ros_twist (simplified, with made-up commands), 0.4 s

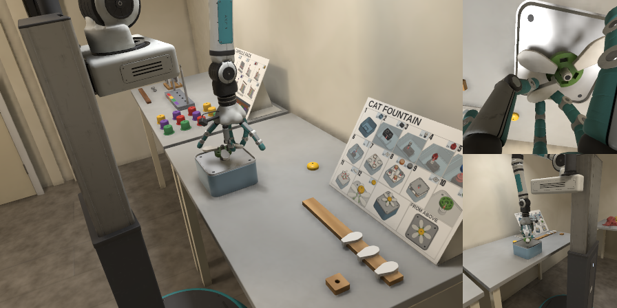R 351 49 142, 0 -2 -100, 76 65 -1, 31, tips 0 -16 147, 112 -36 130, 14 21 149, -17 24 148, -110 -36 130. Base. Camera -122 -983 686, 36 82 -45, 87 -46 -14

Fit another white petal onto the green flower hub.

twist: {linear: {x: 0.002, y: 0.002, z: -0.003}, angular: {x: 0.00, y: 0.00, z: 0.00}}
gripper: {position: 0.017}
thumb: {thumb_x: 0.000, thumb_y: 0.000, thumb_z: 0.000}
index: {index_x: 0.000, index_y: 0.000, index_z: 0.000}
middle: {middle_x: 0.000, middle_y: 0.000, middle_z: 0.000}
ring: {ring_x: 0.000, ring_y: 0.000, ring_z: 0.000}
little: {little_x: 0.000, little_y: 0.000, little_z: 0.000}
cmd_vel: {linear: {x: 0.000, y: 0.000}, angular: {z: 0.000}}
